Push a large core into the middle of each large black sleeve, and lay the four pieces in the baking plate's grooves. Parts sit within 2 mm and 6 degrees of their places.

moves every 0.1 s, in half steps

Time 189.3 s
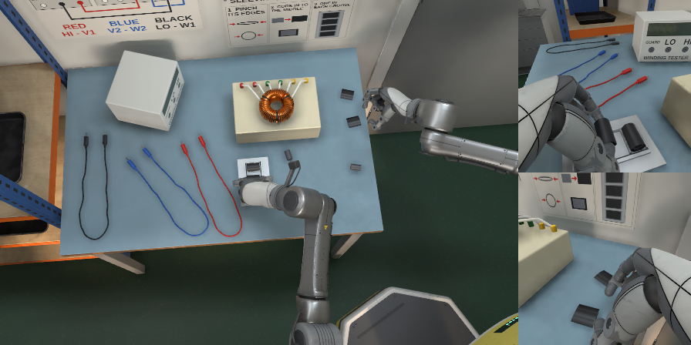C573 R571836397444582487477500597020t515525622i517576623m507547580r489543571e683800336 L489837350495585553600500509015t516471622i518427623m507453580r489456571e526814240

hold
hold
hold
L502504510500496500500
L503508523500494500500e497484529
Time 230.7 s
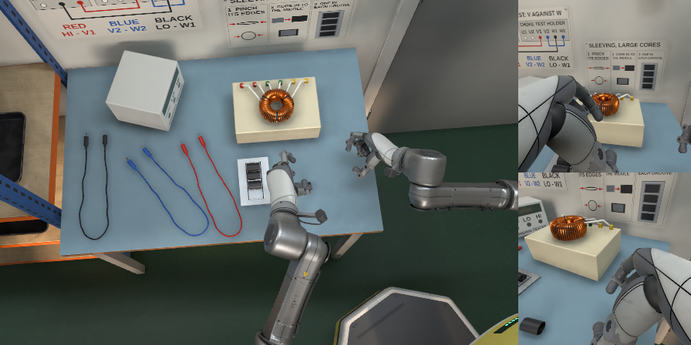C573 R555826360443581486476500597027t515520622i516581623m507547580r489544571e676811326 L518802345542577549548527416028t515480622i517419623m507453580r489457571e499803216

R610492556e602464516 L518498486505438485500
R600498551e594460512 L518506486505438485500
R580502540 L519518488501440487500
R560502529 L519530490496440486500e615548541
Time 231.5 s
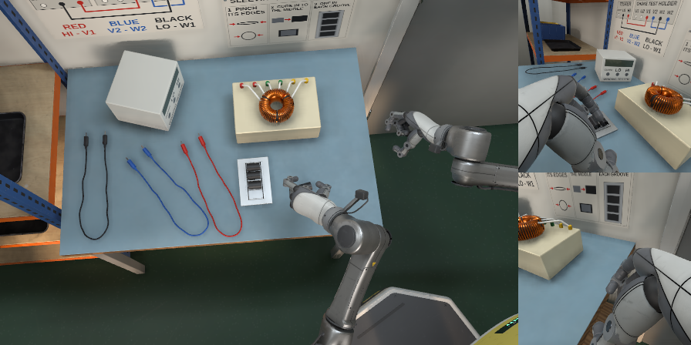C573 R583825374444582486477500597027t515520622i516581624m507547580r489544571e700802327 L524811341504573569598511483028t515480622i517419623m507453580r489457571e533822228

L513596495477450488500e527494549
L512594497476458489500e547500545
L512580497478468490500e549500538
L507560497484478492500
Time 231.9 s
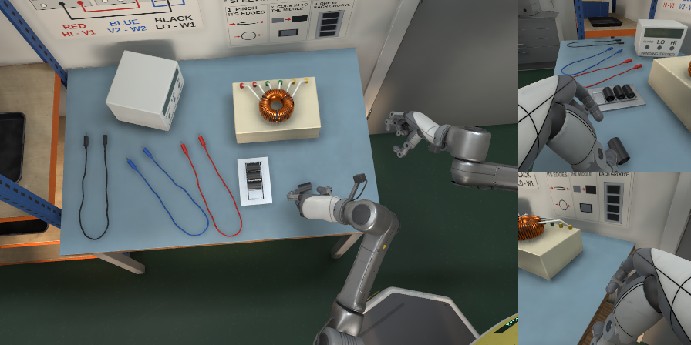C573 R583825374444582486477500597027t515520622i516581624m507547580r489544571e700802327 L526831340490582556599502515028t515480622i517419623m507453580r489457571e541821236

L503532497491488495500
L500512496
hold
hold
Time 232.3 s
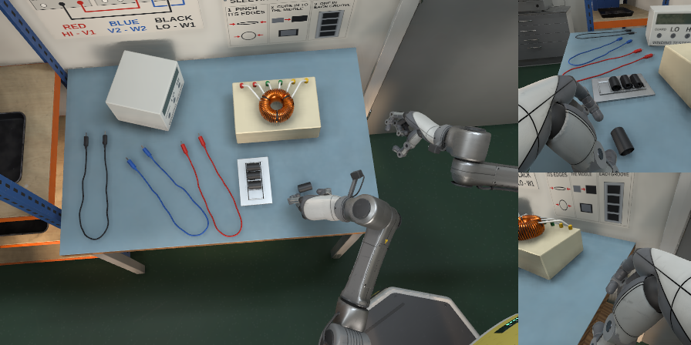C573 R583825374444582486477500597027t515520622i516581624m507547580r489544571e700802327 L526837339488585551598500522028t515480622i517419623m507453580r489457571e543821237

hold
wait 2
R497498497 L497498497
hold
hold
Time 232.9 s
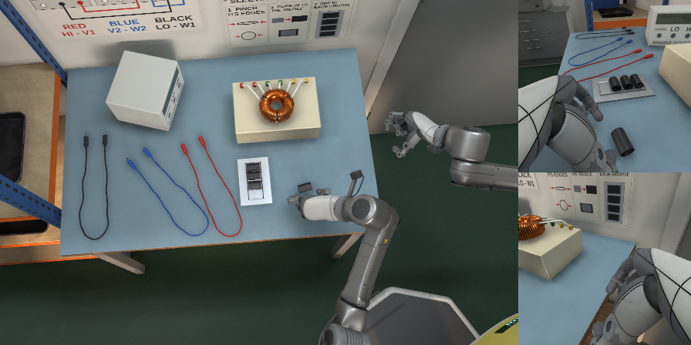C573 R583825374444582486477500597027t515520622i516581624m507547580r489544571e699802327 L526837339489586551598500522028t515480622i517419623m507453580r489457571e543821237

hold
hold
L497506514500494500500
L493514529500490500500
L492522534500492500500
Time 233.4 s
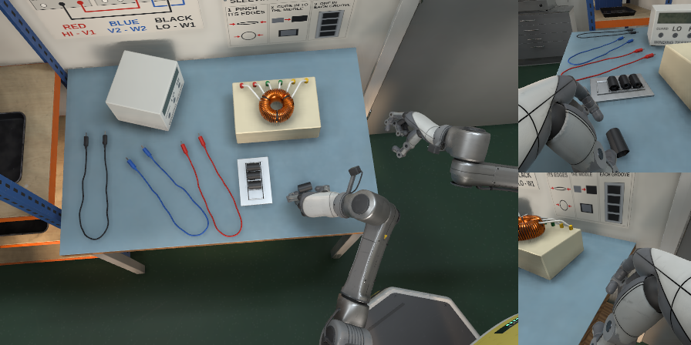C573 R583825374444582487477500597027t515520622i516581624m507547580r489544571e699802327 L525839342487586550597500526028t515480622i517419623m507453580r489457571e544820241

L493528525500494500500
L496528510
L498522501
L499512498
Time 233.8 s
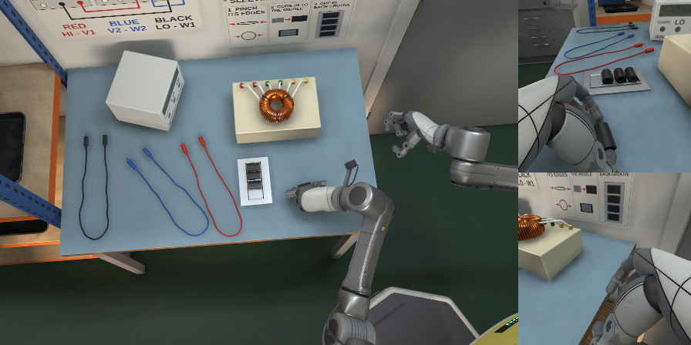C573 R583825374444582486477500597027t515520622i516581624m507547580r489544571e699802328 L524844346485586549596500528028t515480622i517419623m507453580r489457571e546819243

hold
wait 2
Lt500498500i500502500
L500496496t501495500i501505500
hold
